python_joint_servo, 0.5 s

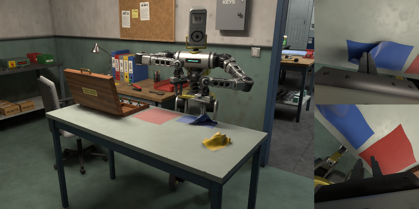R joints 96 23 -94 114 95 -87 41, 348 -32 173, 0 0 -100, 76 -65 0, 24. L joints 61 40 -66 104 69 -99 41, 432 165 86, 0 0 -100, -29 -96 0, 2. Torso joints 465. Base. Camera 2089 550 680, -88 -37 -30, -39 92 -1
right.servo_j([1.679, 0.399, -1.638, 1.984, 1.652, -1.510, 0.722])
right.gripper.move(0.024)
left.servo_j([1.062, 0.690, -1.160, 1.810, 1.210, -1.721, 0.722])
left.gripper.move(0.002)
torso.move(0.465)
base.move(0.000, 0.000, 0.000)

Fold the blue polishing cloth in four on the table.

left.servo_j([1.083, 0.742, -1.114, 1.963, 1.283, -1.806, 0.834])
left.gripper.move(0.005)
